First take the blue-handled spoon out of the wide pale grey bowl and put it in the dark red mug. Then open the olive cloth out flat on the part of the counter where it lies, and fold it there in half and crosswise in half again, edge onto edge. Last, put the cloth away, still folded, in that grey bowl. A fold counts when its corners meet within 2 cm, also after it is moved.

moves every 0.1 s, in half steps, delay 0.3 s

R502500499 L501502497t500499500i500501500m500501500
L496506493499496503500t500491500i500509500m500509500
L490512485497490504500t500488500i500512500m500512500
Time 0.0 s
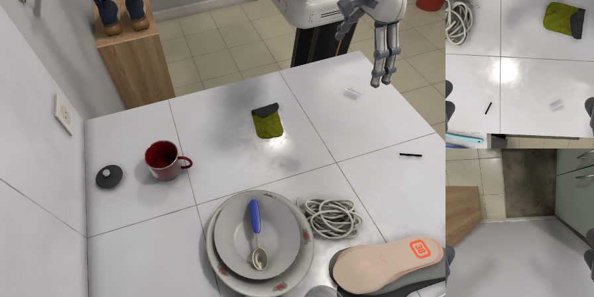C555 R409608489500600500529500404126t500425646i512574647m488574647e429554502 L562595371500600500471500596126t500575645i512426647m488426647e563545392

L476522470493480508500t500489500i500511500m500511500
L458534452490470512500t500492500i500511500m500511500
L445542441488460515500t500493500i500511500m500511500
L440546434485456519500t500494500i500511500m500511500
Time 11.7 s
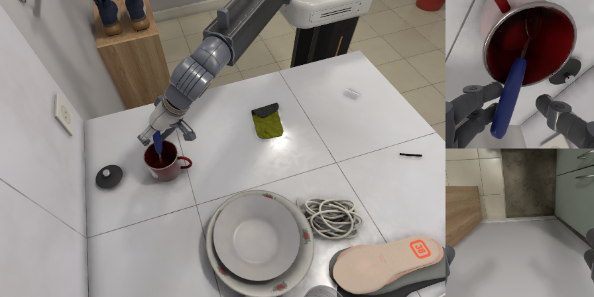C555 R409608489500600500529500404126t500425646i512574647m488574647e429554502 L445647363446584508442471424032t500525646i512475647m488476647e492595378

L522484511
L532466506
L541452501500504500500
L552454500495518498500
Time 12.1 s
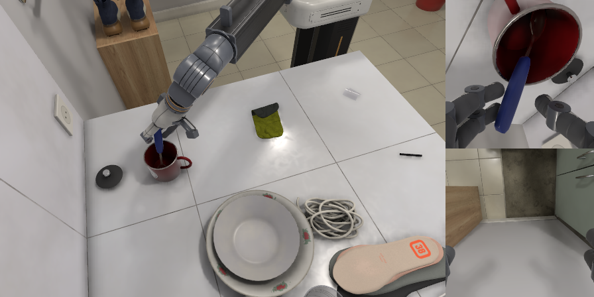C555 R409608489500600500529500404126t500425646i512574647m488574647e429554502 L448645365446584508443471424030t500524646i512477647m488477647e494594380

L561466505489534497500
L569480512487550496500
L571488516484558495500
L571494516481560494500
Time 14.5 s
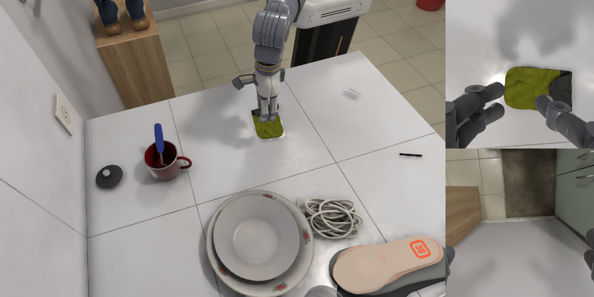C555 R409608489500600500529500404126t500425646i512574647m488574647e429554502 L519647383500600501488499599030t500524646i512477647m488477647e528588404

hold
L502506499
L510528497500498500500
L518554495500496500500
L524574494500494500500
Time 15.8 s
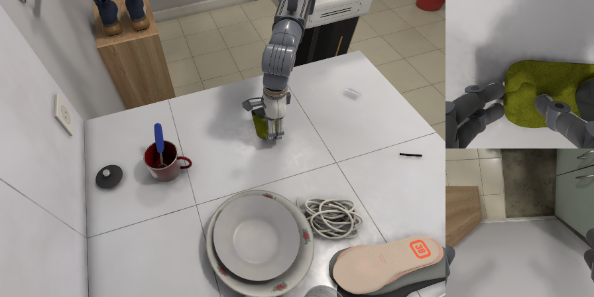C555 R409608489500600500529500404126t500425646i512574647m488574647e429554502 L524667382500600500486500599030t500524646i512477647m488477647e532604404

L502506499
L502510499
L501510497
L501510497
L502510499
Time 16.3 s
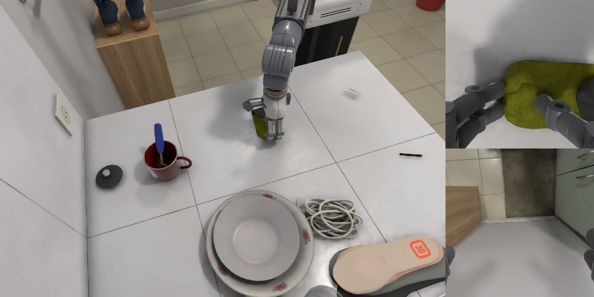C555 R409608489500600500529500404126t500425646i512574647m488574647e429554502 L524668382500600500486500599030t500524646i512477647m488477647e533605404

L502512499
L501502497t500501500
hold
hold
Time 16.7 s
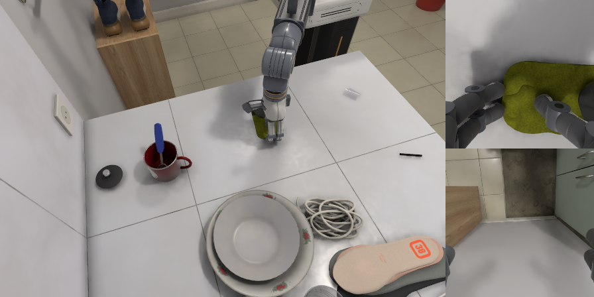C555 R409608490500600500529500404126t500425646i512574647m488574647e429554502 L524669382500600500486500599029t500523645i512477647m488477647e532606404

hold
L502502499
hold
Lt500495500i500506500m500505500
L502504499
Lt500495500i500506500m500505500
L502506499t500495500i500506500m500505500
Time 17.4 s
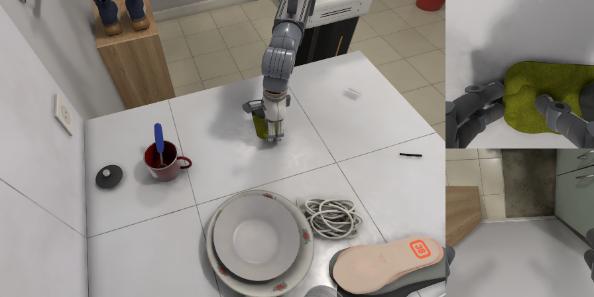C555 R409608489500600500529500404126t500425646i512574647m488574647e429554502 L524669382500600500486500599030t500524645i512477647m488477647e532605404

Lt500496500i500506500m500505500
Lt500496500i500506499m500505500
Lt500496500i500506499m500505500
Lt500496501i500506500m500505500
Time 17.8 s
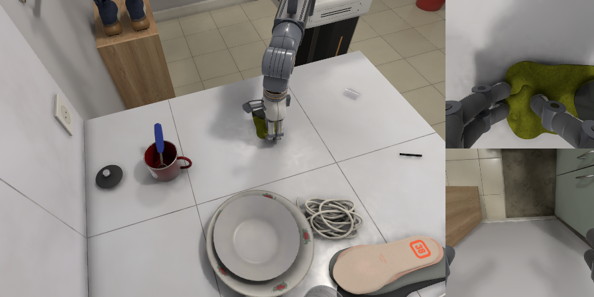C555 R409608489500600500529500404126t500425646i512574647m488574647e429554502 L524669382500600500486500599017t500518645i512485647m488484647e532605404

Lt500496500m500505500
L501506497t500496500i500505500m500505500
Lt500496500i500506500m500505500
Lt500496501i500506500m500505500
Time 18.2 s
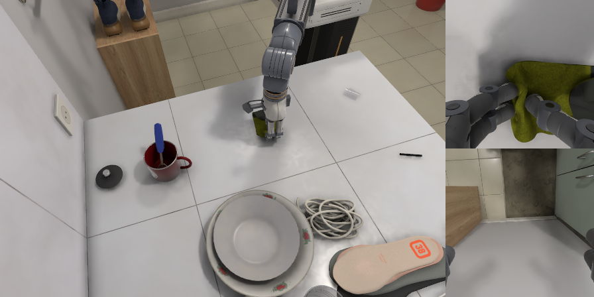C555 R409608489500600500529500404126t500425646i512574647m488574647e429554502 L524669383500600500486500599006t500513645i512491647m488489647e533605404

Lt500501500i500506499m500506499
Lm500508499
Lt500496499m500504498
Lt500491497i500507497m500506497
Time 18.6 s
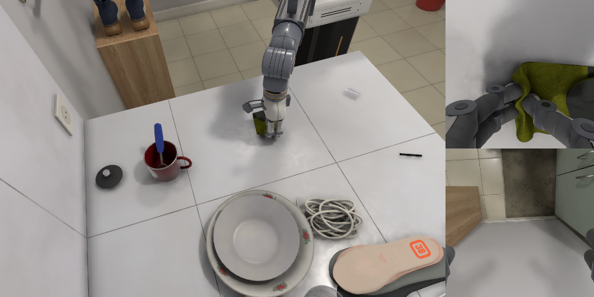C555 R409608489500600500529500404126t500425646i512574647m488574647e429554502 L524669382500600500486500599000t500511646i512495648m488492648e532605404

Lt500487495i500509495m500509495
L502506499t500487495i500511495
Lt500487495
Li500511495
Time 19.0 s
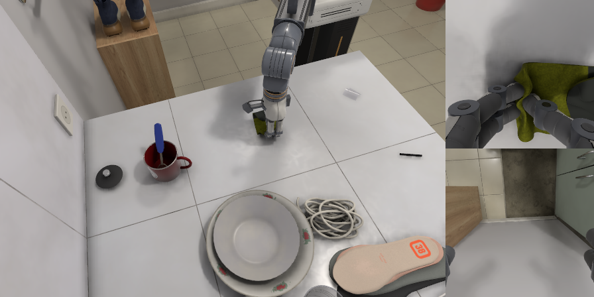C555 R409608489500600500529500404126t500425646i512574647m488574647e429554502 L524669382500600500486500599000t500510645i512496648m488495647e532605404

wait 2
L502492499
L501480502
L499458507
L497440513
L498428519501498502500
L498428523
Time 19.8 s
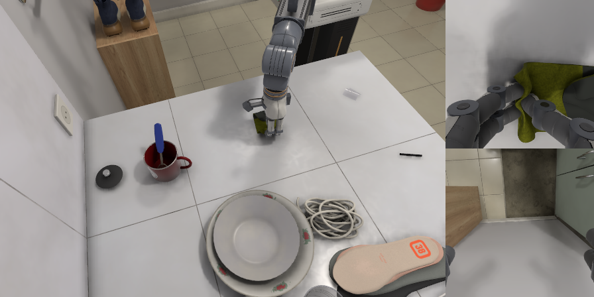C555 R409608489500600500529500404126t500425646i512574647m488574647e429554502 L524666383500600500486500599000t500510646i512496648m488495647e532602405

L498430526
L497434524
L497450517
L501470511
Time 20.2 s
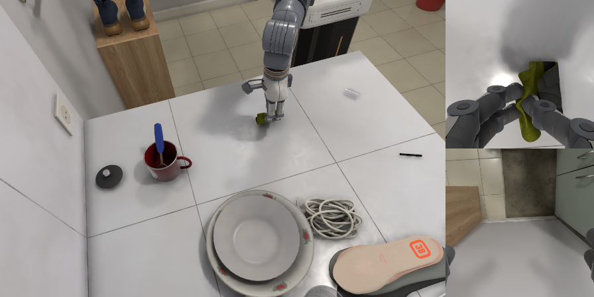C555 R409608489500600500529500404126t500425646i512574647m488574647e429554502 L523651387500600500485500599000t500510646i512496648m488495647e533589410

L502488504
hold
hold
L502502499
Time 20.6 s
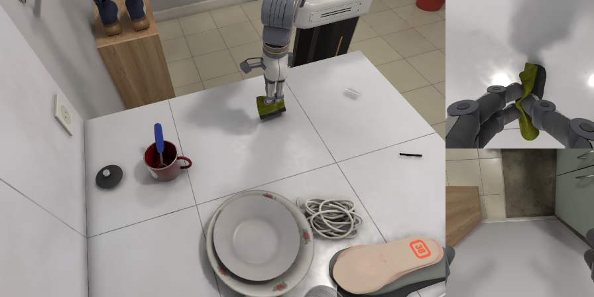C555 R409608489500600500529500404126t500425646i512574647m488574647e429554502 L523641391500600500485500599000t500510646i512496648m488495647e532583412

hold
hold
hold
L501510493
L503522485
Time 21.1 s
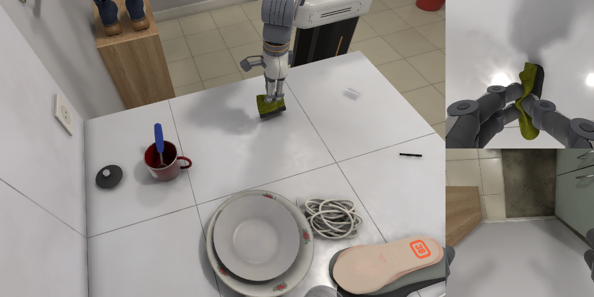C555 R409608489500600500529500404126t500425646i512574647m488574647e429554502 L523641391500600500485500599000t500510646i512496648m488495647e532583412

L504542473
L506558463499502498500
L508566458
L509566455
L509560455
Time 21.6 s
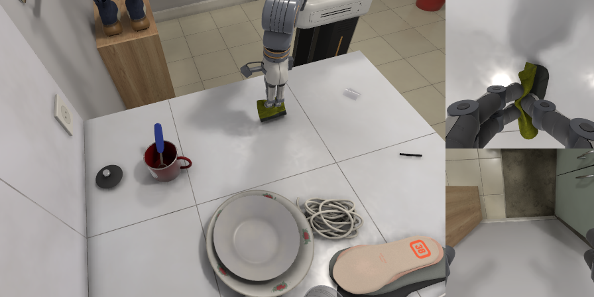C555 R409608489500600500529500404126t500425646i512574647m488574647e429554502 L523647387500600501485499599000t500510646i512496648m488495647e532589408

L507554456
L506546463
L507538470
L504528478
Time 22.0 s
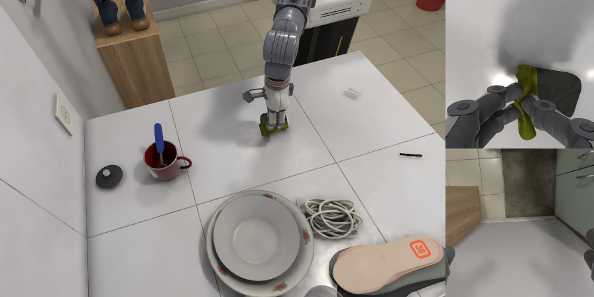C555 R409608489500600500529500404126t500425646i512574647m488574647e429554502 L525660378501600500486500599000t500510646i512496648m488495647e533599399

L503516485
L503508492
hold
hold
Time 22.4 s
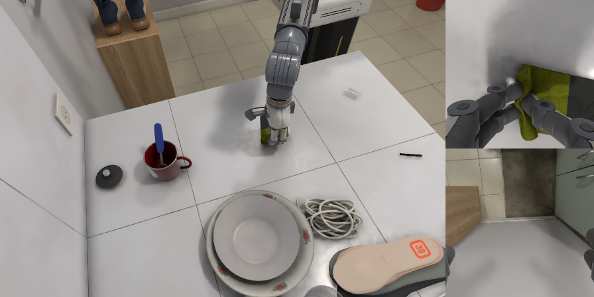C555 R409608489500600500529500404126t500425646i512574647m488574647e429554503 L525667373501600500486500599000t500510646i512496648m488495647e533604395

L500502500
hold
hold
hold
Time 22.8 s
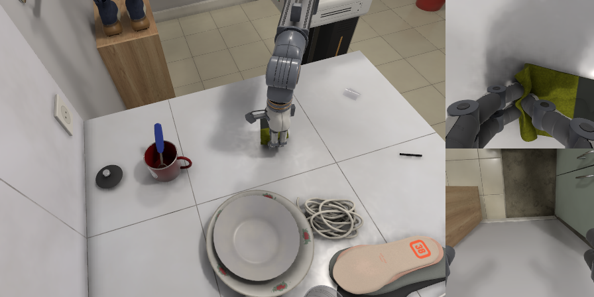C555 R409608489500600500529500404126t500425646i512574647m488574647e429554502 L526667372501600500486500599000t500510646i512496648m488495647e533604395

Lt500490496i500508496m500507497
Lt500500498i500498498m500497498
Lt500510500i500486499m500486500
Lt500514500i500483499m500484499
Lt500513501i500484500m500486500
Lt500507500i500491500
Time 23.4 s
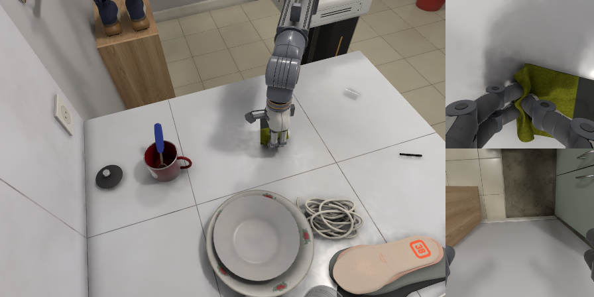C555 R409608489500600500529500404126t500425646i512574647m488574647e429554502 L525667372501600500486500599004t500512645i512492646m488490646e533604395

Lm500497500
hold
hold
hold
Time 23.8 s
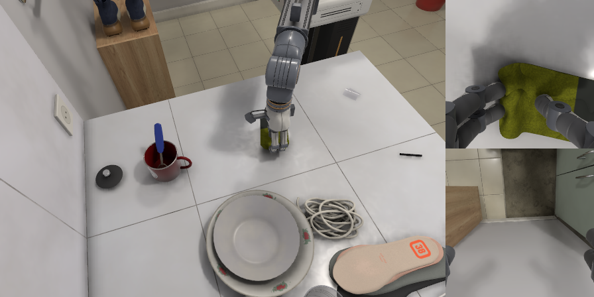C555 R409608489500600500529500404126t500425646i512574647m488574647e429554502 L525667372501600500486500599031t500524645i512477646m488477646e533604395

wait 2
L502494499
L502478499
L499456507499500503500
L493438522
L484430539
L476432555
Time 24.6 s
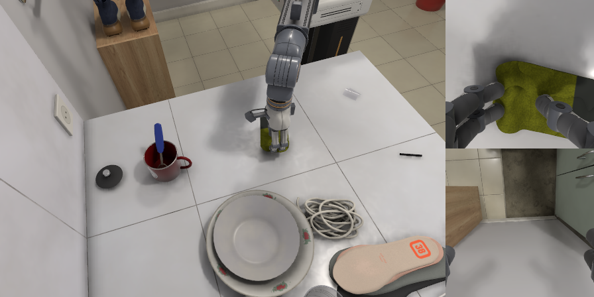C555 R409608489500600500529500404126t500425646i512574647m488574647e429554502 L525664372500600500486500599031t500524645i512477646m488477646e533600395

L478444554
L485462541
L491480522
hold
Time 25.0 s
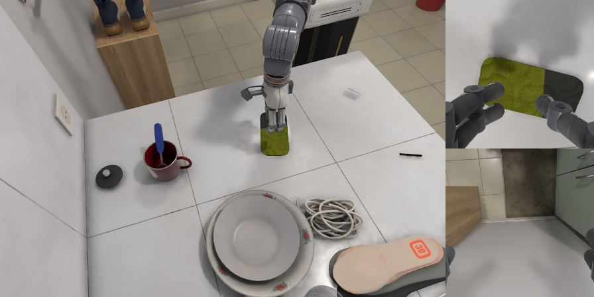C555 R409608489500600500529500404126t500425646i512574647m488574647e429554502 L522650382500600499486501599031t500524645i512477646m488477646e530589405

L500500500
hold
hold
L512524492502508499500
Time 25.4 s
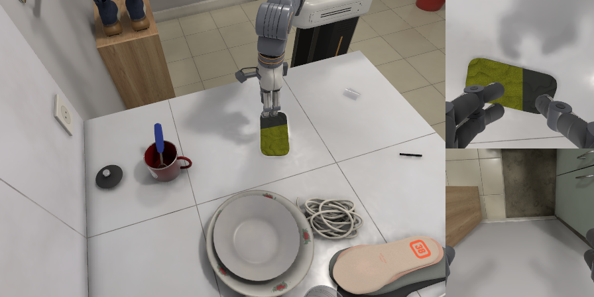C555 R409608489500600500529500404126t500425646i512574647m488574647e429554502 L520646386500600499486501599031t500524645i512477646m488477646e530587408

L521550485502516499500
L530572480502524499500
L534578478500526500500
L526572485500518500500
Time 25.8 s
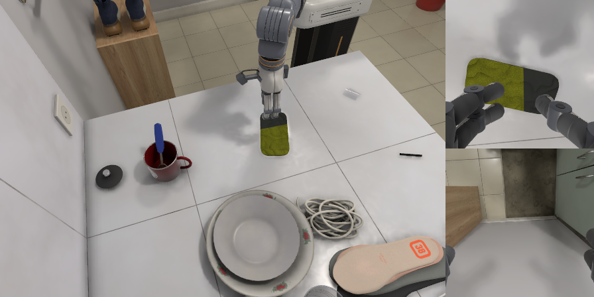C555 R409608489500600500529500404126t500425646i512574647m488574647e429554502 L522650385500600500491500600031t500524645i512477646m488477646e531590406

L513558491500508500500
L504542495500504500500
L502528499
L502520499
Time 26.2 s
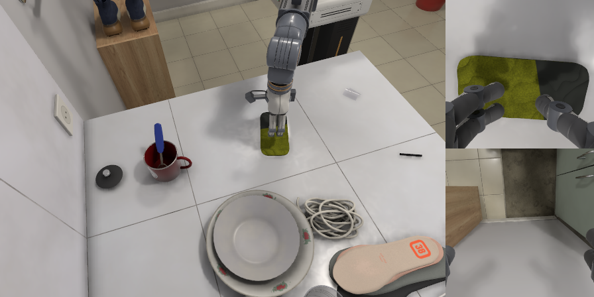C555 R409608489500600500529500404126t500425646i512574647m488574647e429554503 L527665382500600501504499600031t500524645i512477646m488477646e535602404

L502514499
hold
hold
Lt500496500i500504500m500504500
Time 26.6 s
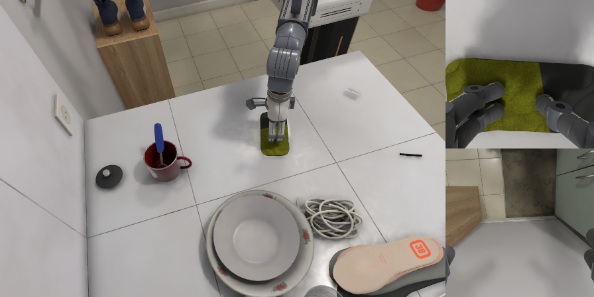C555 R409608489500600500529500404126t500425646i512574647m488574647e429554502 L527669382500600500505500600031t500525645i512477646m488477646e535605403

hold
Lt500496500
Lt500496500i500504500m500504500
Lt500496501i500504501m500504501
Lt500496501
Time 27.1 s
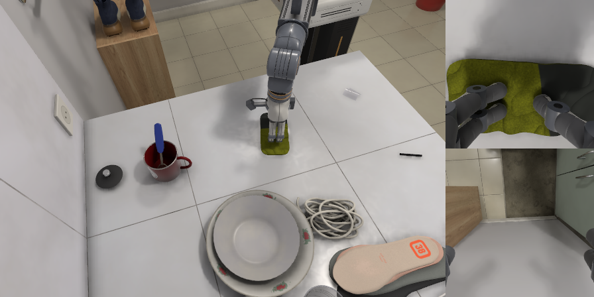C555 R409608489500600500529500404126t500425646i512574647m488574647e429554502 L527669382500600500505500600024t500521645i512480646m488481646e535605403

Lt500496500i500504500m500504500
Lt500494500i500505500m500505500
Li500505500m500505500
Lt500495500i500505500m500505500
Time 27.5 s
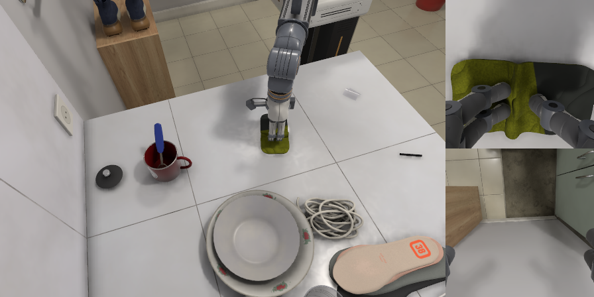C555 R409608489500600500529500404126t500425646i512574647m488574647e429554502 L527669382500600500505500600016t500517646i512484647m488484647e535605403

Lt500495500i500505500m500505500
Lt500495500i500505500m500505500
Lt500495500i500505500m500505500
Lt500495500i500505500m500505500
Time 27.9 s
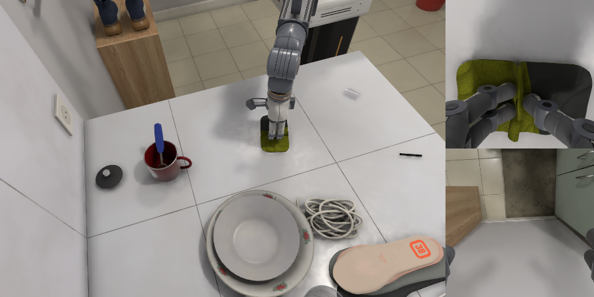C555 R409608489500600500529500404126t500425646i512574647m488574647e429554502 L527669382500600500505500600004t500510645i512490646m488490647e535605403

Lt500499500i500506500m500506500
Li500506499m500507499
Li500505499m500503499
L500506500t500492497i500505497m500505497
Lt500488495i500508496m500508496
Lt500485493i500510495m500510495
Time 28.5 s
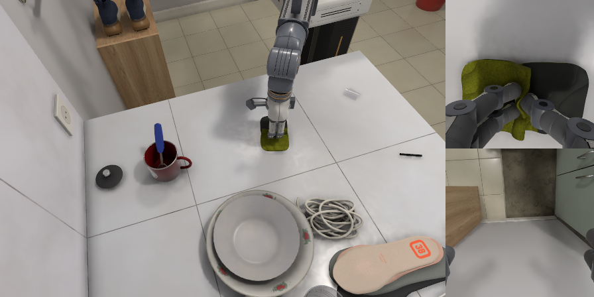C555 R409608489500600500529500404126t500425646i512574647m488574647e429554502 L527668382500600500505500600000t500509646i512494647m488494647e535605403

hold
Lt500486494
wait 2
L500492496
L501480493
L502460486496500500500
L502446477491500500500
L500444464483500502500
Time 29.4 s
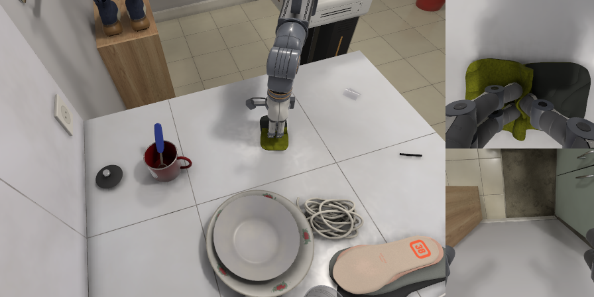C555 R409608489500600500529500404126t500425646i512574647m488574647e429554502 L527667381500600501505499600000t500508646i512494647m488494647e534604403

L499450453476500501500
L500456446469500500500
L499460445465500502500
L500472455472500503500
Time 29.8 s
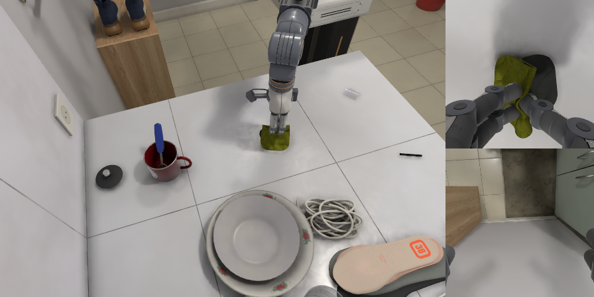C555 R409608489500600500529500404126t500425646i512574647m488574647e429554502 L526656374499599489505511599000t500508646i512494647m488494647e535595403

L501482470482500500500
L502492486491500500500
hold
hold
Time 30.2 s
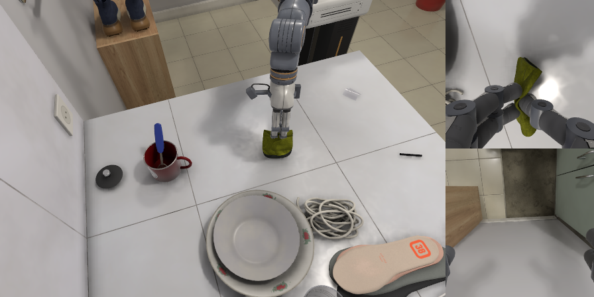C555 R409608489500600500529500404126t500425646i512574647m488574647e429554502 L526649365499596471505529596000t500508646i512494647m488494647e535591405

hold
hold
hold
L501504497
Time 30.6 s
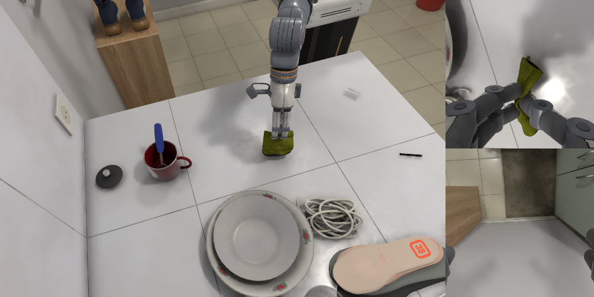C555 R409608489500600500529500404126t500425646i512574647m488574647e429554502 L526648364498595469505531595000t500508646i512494647m488494647e535591405

hold
hold
L502502499
hold
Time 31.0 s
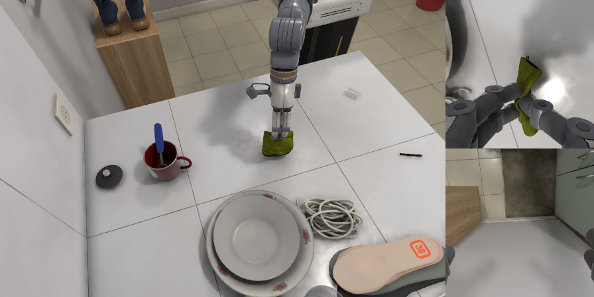C555 R409608489500600500529500404126t500425646i512574647m488574647e429554502 L526649364499595469505531595000t500508646i512494647m488494647e535591405

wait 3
L502516504496500500500
L502528508494500501500
L502538521496500500500
L502540530
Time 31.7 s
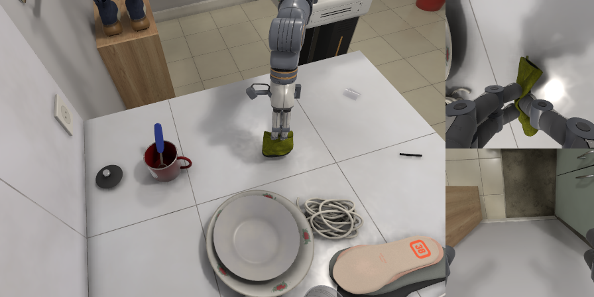C555 R409608489500600500529500404126t500425646i512574647m488574647e429554502 L526649364498595469505531595000t500508646i512494647m488494647e535592406

L501540538503500501500
L503540541509500500500
L504538538520500499500
L503536537529500499500
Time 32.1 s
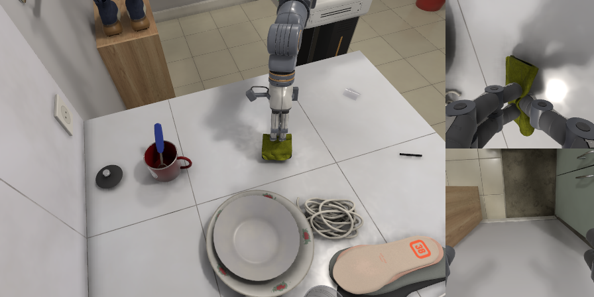C555 R409608489500600500529500404126t500425646i512574647m488574647e429554502 L526656369499594466505534594000t500508646i512494647m488494647e535599413

L504530529533500499500
L503526523535500498500
L503518514530500498500
L502512508522500500500
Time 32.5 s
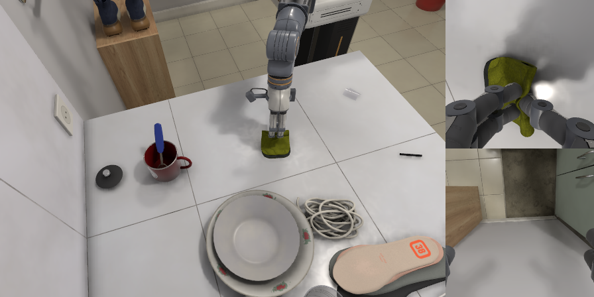C555 R409608489500600500529500404126t500425646i512574647m488574647e429554502 L526664378499598481505519598000t500508646i512494647m488494647e535602411

L502506504
hold
hold
hold
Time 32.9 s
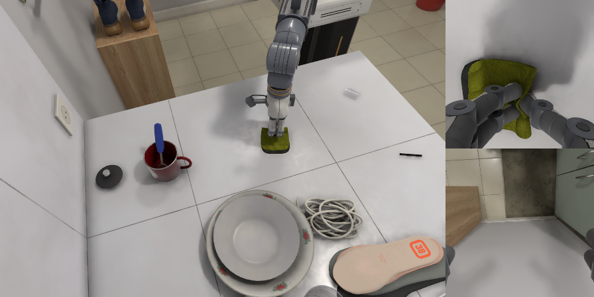C555 R409608489500600500529500404126t500425646i512574647m488574647e429554502 L527667381500600499505501600000t500508646i512494647m488494647e535604404

Lt500487494i500509496
Lt500495497i500502498m500503498
Lt500510499i500488500m500489500
Lt500520500i500479500m500480500
Lt500521500i500479500m500480500
Lt500513500m500486500
Li500494500
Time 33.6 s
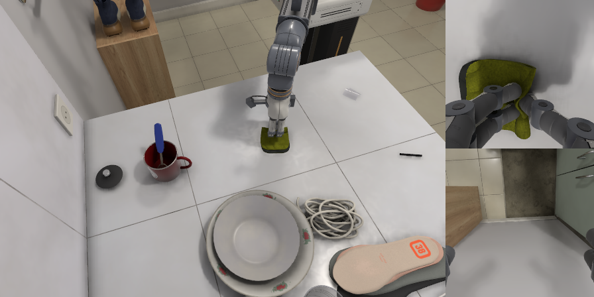C555 R409608489500600500529500404126t500425646i512574647m488574647e429554502 L527667381500600499505501600006t500512645i512489647m488489647e535604404

hold
hold
hold
hold
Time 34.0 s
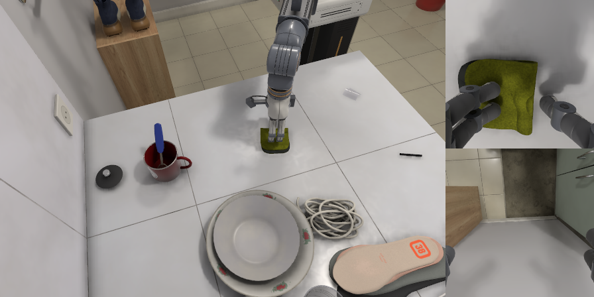C555 R409608489500600500529500404126t500425646i512574647m488574647e429554502 L527667381500600499505501600040t500529646i512472647m488472647e535604404

hold
L502500499
L502488499
L502474499502504499500
L501462497502520499500
L501458497500538500500
L501466497500556500500
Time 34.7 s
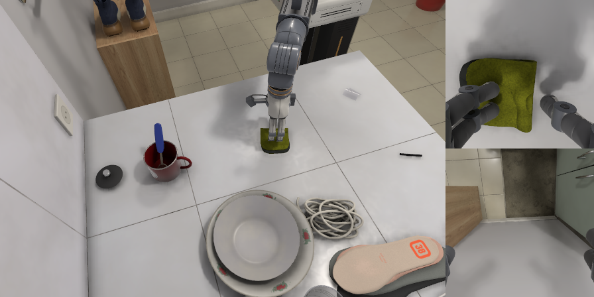C555 R409608489500600500529500404126t500425646i512574647m488574647e429554502 L527664382500600500506500600041t500529646i512472647m488472647e535602404

L501474497500566500500
L501480497502572499500
L501482497502574499500
L503484496500574500500
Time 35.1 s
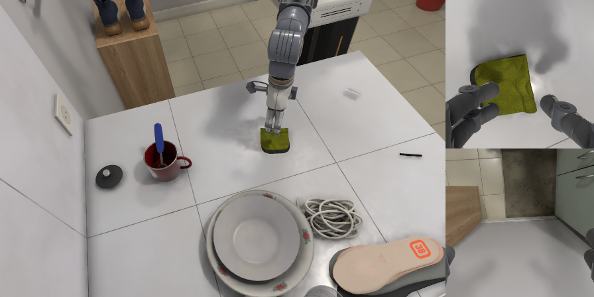C555 R409608489500600500529500404126t500425646i512574647m488574647e429554502 L526657381500600499541500591041t500529646i512472647m488472647e535595404

L503484496501572502500
L502482499502572499500
L501482497502572499500
L501482497500572500500
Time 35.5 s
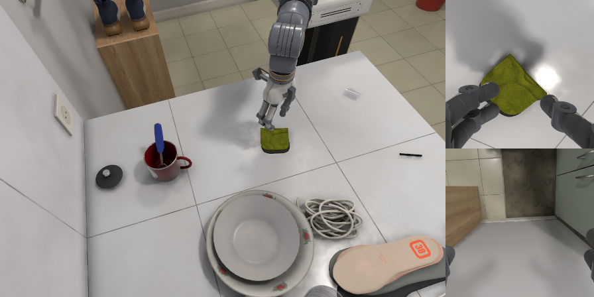C555 R409608489500600500529500404126t500425646i512574647m488574647e429554502 L527653381500600500581500559041t500529646i512472647m488472647e535592403

L503484496500568500500
L501488497500554500500
L501492497500536500500
L502496499500518500500
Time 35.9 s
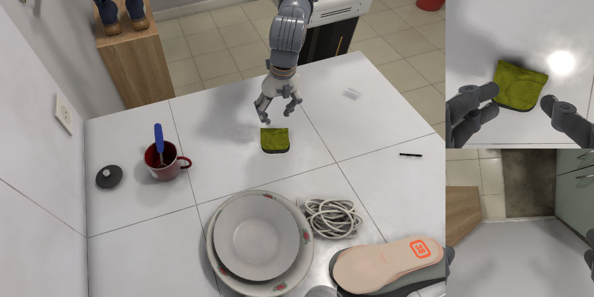C555 R409608489500600500529500404126t500425646i512574647m488574647e429554502 L527649381500600500599500512041t500529646i512472647m488472647e535589403

L502500499
hold
hold
L501532488
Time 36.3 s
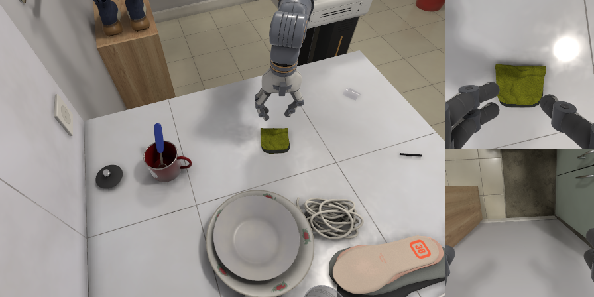C555 R409608489500600500529500404126t500425646i512574647m488574647e429554502 L527647381500600500600500495041t500529646i512472647m488472647e535588403

L500564478500496500500
L500584473
L501582479
L503566487500498500500
L502546495
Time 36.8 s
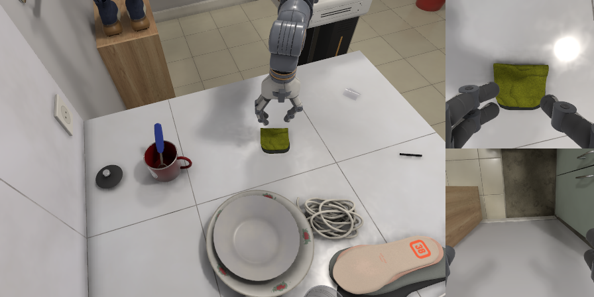C555 R409608489500600500529500404126t500425646i512574647m488574647e429554502 L526655378500600500600500497041t500529646i512472647m488472647e534596400

L501528497
L502518499
hold
L502508499
